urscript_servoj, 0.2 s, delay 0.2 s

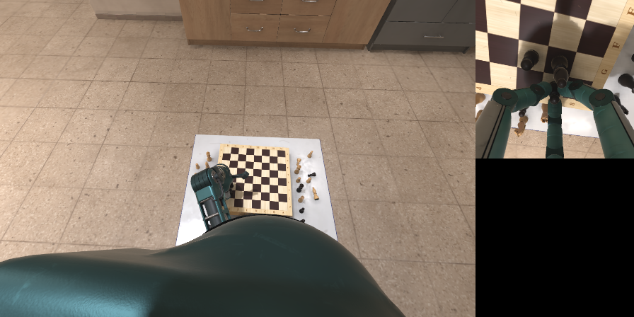R joints -41 1 102 -27 -73 -135, 380 194 469, 0 0 -100, -100 5 0, 11, tips 0 -13 153, 11 7 153, -13 7 153. Torso joints 385. Camera 94 23 1264, 48 17 -86, 34 -94 0
servoj([-0.7097, 0.0128, 1.7718, -0.4798, -1.2711, -2.3617])
rq_move(236)
set_thumb([0.000, -0.013, 0.153])
set_index([0.011, 0.007, 0.153])
set_middle([-0.013, 0.007, 0.153])
set_torso([0.385])

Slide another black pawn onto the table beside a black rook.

servoj([-0.7197, 0.0109, 1.7902, -0.4822, -1.2903, -2.3606])
rq_move(255)
set_thumb([0.000, -0.012, 0.152])
set_index([0.009, 0.005, 0.152])
set_middle([-0.006, 0.003, 0.152])
